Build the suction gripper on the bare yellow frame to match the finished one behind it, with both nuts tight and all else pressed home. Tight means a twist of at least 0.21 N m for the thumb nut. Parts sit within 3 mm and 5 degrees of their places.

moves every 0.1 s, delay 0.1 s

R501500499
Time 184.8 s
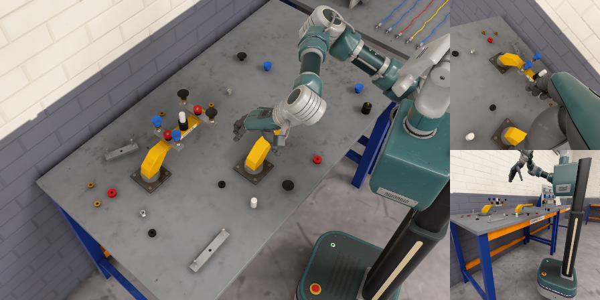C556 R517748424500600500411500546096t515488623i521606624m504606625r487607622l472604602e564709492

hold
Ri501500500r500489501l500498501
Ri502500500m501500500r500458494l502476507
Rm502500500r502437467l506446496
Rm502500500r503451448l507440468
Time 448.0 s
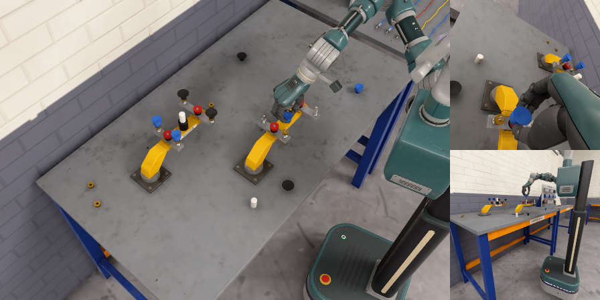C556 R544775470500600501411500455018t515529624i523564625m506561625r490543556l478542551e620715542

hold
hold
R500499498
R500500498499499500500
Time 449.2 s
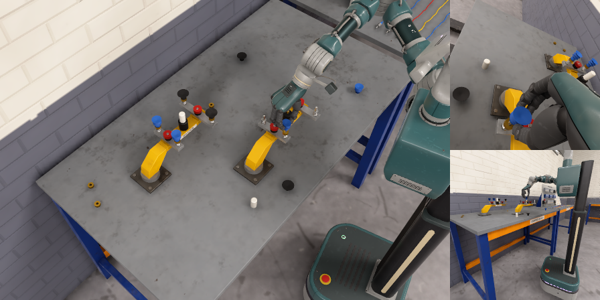C556 R543782469504599490411499454018t515529624i523564625m506561625r490543556l478542551e619721544

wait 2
R501500499
R501501499
R501503498
R500504498
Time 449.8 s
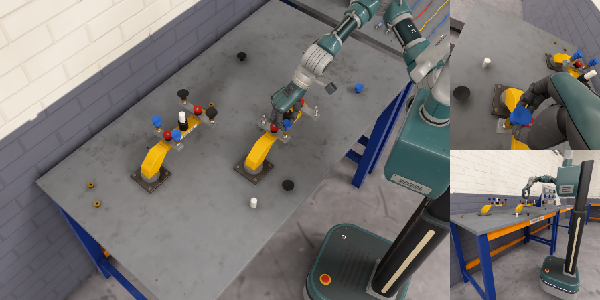C556 R543783470504599490411499455018t515529624i523564625m506561625r490543556l478542551e620721544

R500504498t500509498m500495498
R501503499
hold
hold
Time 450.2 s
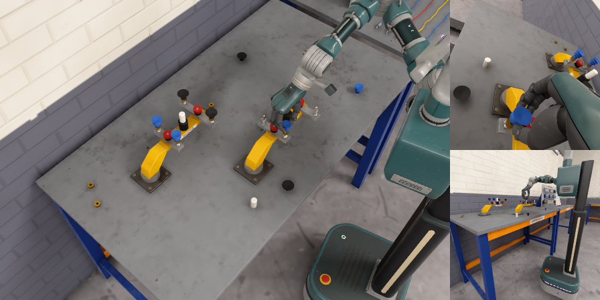C556 R543784470504599489411499455018t515529624i523563625m506561624r490543556l478542551e619721544

R500502499500500500500
hold
Rt501515495i499493498m500494497
R501500498t502525491i499488496m500489495r500500501l500500501
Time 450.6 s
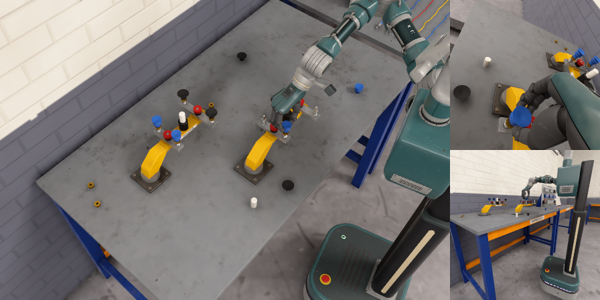C556 R543784470504599489411499455020t514527624i524564625m506561625r490543556l478542551e619722544

R501501498t503533486i498484494m499486493
R501502498r500501500
R500503498t503525491i497487496m499489495r500501499l500500499
R500505498t504522493m500490496
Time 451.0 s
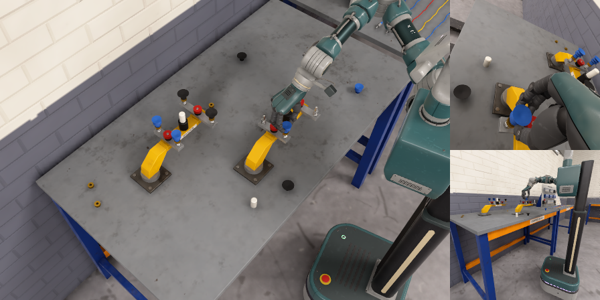C556 R544785470504599489411499454018t513529624i525565625m505560624r490543557l478542552e619722544

R500508498r500500499
R501511498t505525491i497485495m500489495
R501514498t505529489i497483495m500488495
R501512498t506531487i497481493m500488494
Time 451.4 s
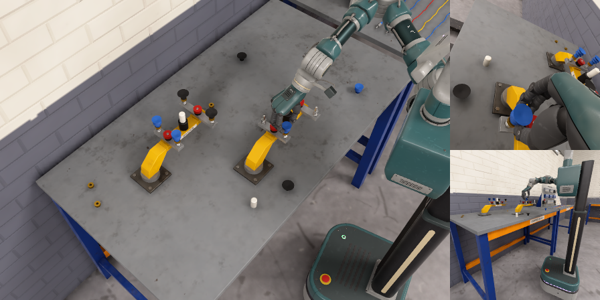C556 R543788470504599490411499455009t513534622i523562625m505555622r490543556l478542551e618724544

Rt505525490m500493497
Ri497483494m500496499
Ri497482494
Rt508523491m500496499
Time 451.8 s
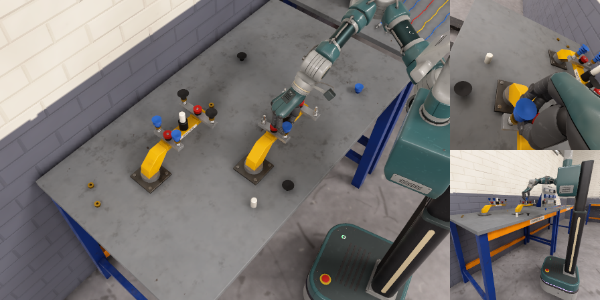C556 R544789470504599489411499455001t511538621i523561625m505549620r490543556l478542551e618724544

R500499498t508524490i497480492m500495498
R500498498
R500497497
R500497497t509524490i495480492
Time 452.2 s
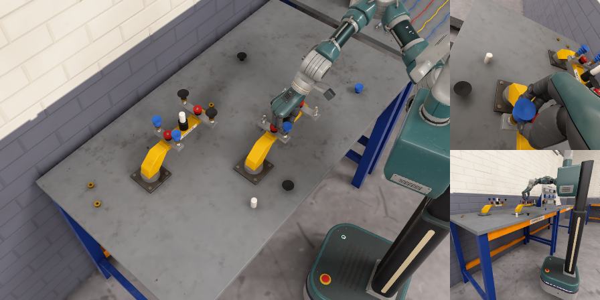C556 R544789470504599490411499455001t511538622i526560625m506548620r490543556l478542551e618724544

hold
hold
Rt505513496i496490497m500498499
Rt500499500i499500500m500501500
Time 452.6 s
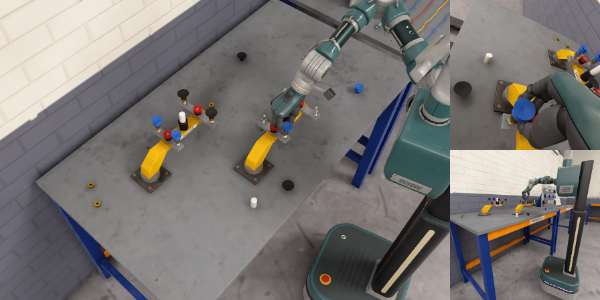C556 R544789470504599490411499455000t511539622i526560626m506547620r490543556l478542551e618724544

Rt500499500i500501500m500502500
Rt500499499i501501499m500503500
Rt501499500i500501500m500504501
R500498498t501498500i500502500m500504501
